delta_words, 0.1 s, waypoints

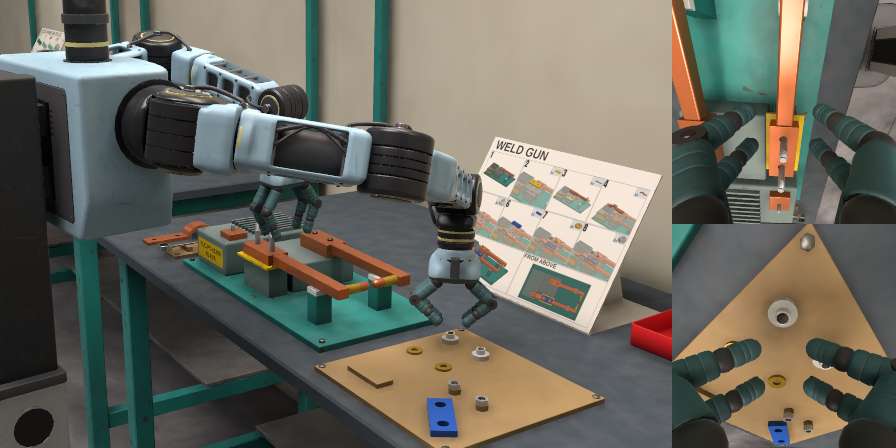R 191 580 1418, -3 99 -16, 99 1 -12, 32, tips 19 -24 109, 19 24 109, -19 24 109, -19 -24 109. L -86 468 1623, 2 100 2, -81 2 -58, 49, tips 19 32 131, 19 -32 131, -19 -33 131, -19 33 131. Base. Camera 611, 0 27 96, 100 -1 0

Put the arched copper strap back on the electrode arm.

R right 2 down 8 away 8 ccw 4 open 1t500499500i500501500m500500500r500499500 L left 40 up 10 away 90 tipnear 1 ccw 17 tipleft 1 open 1t500499500i500500500m500499500r500500500 B500500500
